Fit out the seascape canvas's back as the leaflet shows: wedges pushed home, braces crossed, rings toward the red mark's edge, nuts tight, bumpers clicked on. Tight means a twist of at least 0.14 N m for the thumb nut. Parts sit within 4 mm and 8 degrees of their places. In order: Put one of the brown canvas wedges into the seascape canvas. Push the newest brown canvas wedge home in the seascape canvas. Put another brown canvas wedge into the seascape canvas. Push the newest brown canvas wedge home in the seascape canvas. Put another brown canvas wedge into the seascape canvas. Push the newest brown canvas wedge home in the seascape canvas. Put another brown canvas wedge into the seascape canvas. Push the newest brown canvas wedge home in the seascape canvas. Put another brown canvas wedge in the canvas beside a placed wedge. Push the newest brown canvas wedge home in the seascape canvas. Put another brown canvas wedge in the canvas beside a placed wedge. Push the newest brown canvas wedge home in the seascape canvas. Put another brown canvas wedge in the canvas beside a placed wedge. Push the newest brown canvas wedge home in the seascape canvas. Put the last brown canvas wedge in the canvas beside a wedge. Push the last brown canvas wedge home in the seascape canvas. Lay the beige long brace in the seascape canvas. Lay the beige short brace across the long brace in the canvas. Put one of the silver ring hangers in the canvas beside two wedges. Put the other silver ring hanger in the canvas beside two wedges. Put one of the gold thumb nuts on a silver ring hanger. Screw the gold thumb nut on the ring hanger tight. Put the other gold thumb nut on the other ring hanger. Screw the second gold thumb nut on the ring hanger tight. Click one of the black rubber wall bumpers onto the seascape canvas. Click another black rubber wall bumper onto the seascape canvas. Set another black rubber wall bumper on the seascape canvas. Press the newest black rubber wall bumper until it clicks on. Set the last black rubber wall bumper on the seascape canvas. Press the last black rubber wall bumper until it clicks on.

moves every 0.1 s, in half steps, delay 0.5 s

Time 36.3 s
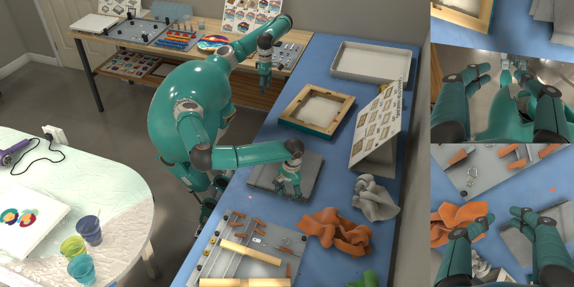C542 R549770477497600500433498575025t500479646i512520647m488521647e477708468 L542742614500600500466500406040t500529646i512472647m488472647e570696682

R500500500500502500500
R498502491500508500500t500499500i500501500
R495504478498518501500
R489506462500534503500
R484508448500548503500
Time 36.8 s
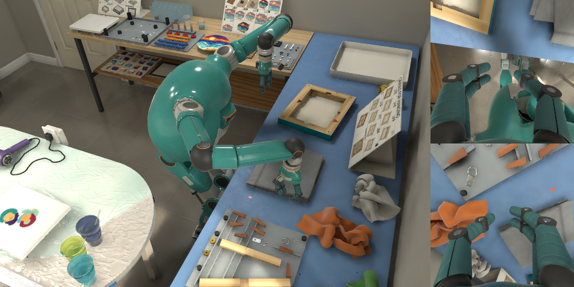C542 R550770477497600499433498575025t500479646i512520647m488521647e478708468 L542742614500600500466500406040t500529646i512472647m488472647e570696682

R481510432498562504500
R480512425498568504500
R480518425498562504500
R480524430498550504500
R482532436500534503500
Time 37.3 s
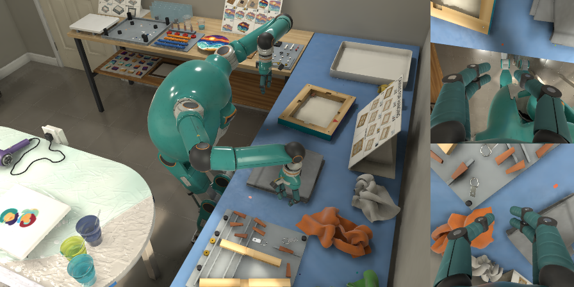C542 R548771471495600500450498586026t500478646i512521647m488521647e477708468 L542742614500600500466500406040t500529646i512472647m488472647e570696682

R486540444501518502500
R488542452500508500500
R489538462
R492526472
R496516483
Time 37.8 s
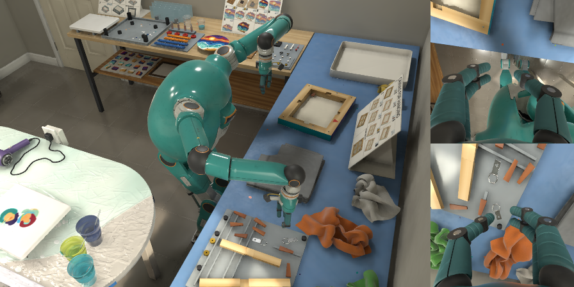C542 R543776451492600503502497600026t500478646i512521647m488521647e475711467 L542742614500600500466500406040t500529646i512472647m488472647e570696682

R499508493
hold
hold
R498512501498498494500
R496528501494498490500
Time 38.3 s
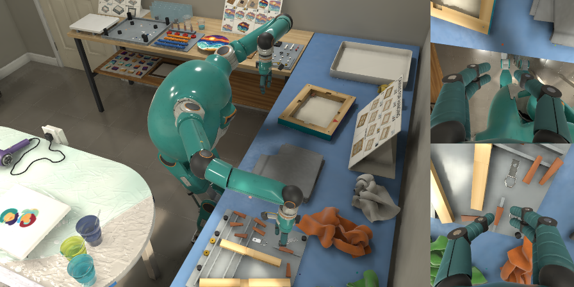C542 R540785440492600504508497600026t500478646i512521647m488521647e477715466 L542742614500600500466500406040t500529646i512472647m488472647e570696682

R494538500494500490500
R497542500498500491500e485504497
R499534498e493500501
R500522500499500498500
R500514500499500498500
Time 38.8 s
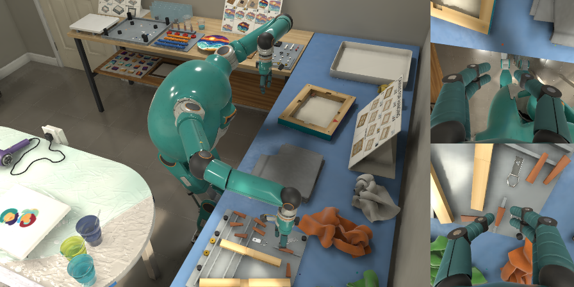C542 R540788440495600502507498600026t500478646i512521647m488521647e476716466 L542742614500600500466500406040t500529646i512472647m488472647e570696682

R499510498
hold
hold
hold
Rt500505500i500495500m500495500
